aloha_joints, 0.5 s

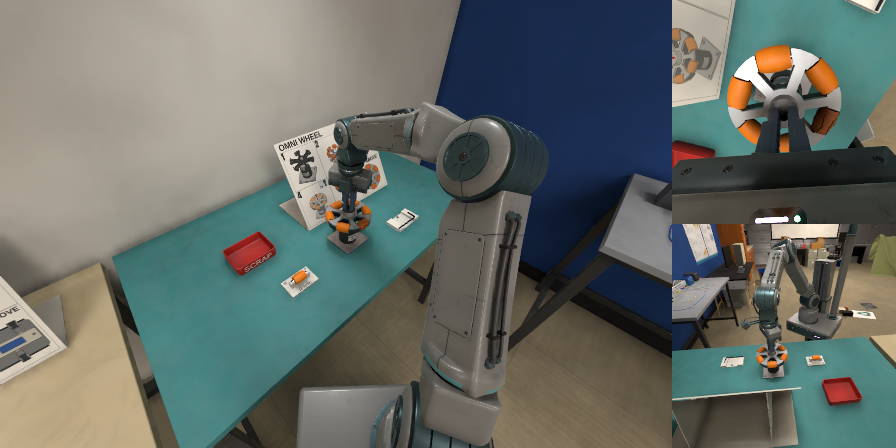R joints 20 33 43 87 -24 69 -127, 597 89 146, 2 0 -100, -42 -91 0, 8. Torso joints 465. Base. Head -2 43. Camera 7 147 622, 73 -2 -68, -3 -100 0
[0.343, 0.572, 0.755, 1.520, -0.419, 1.200, -2.224, 0.08, 0.465, 0.000, 0.000, 0.000, -0.033, 0.750]

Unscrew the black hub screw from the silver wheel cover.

[0.359, 0.584, 0.785, 1.517, -0.437, 1.212, -2.353, 0.00, 0.465, 0.000, 0.000, 0.000, -0.035, 0.750]
